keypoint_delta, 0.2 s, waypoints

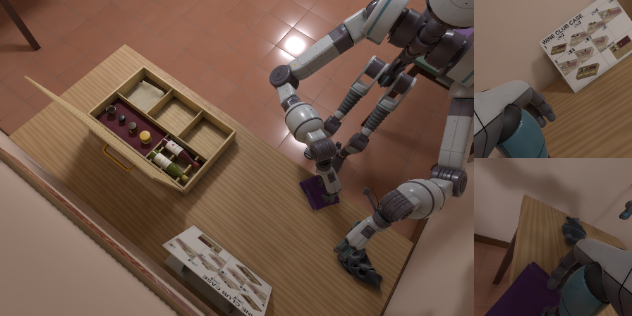R 508 1326 433, -1 100 -1, 46 -1 -89, 30, tips 21 33 153, 30 83 154, 6 83 154. L 508 1172 179, -5 100 -6, 65 8 75, 75, tips 21 -10 153, 30 -105 155, 5 -106 154. Base. Camera 2197, 7 91 40, 100 -8 0

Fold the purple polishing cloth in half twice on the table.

R497501500494500516511500488t500490500i500510500m500510500 L500500500504501503498500496t500500500i500500500m500500500 B500500500
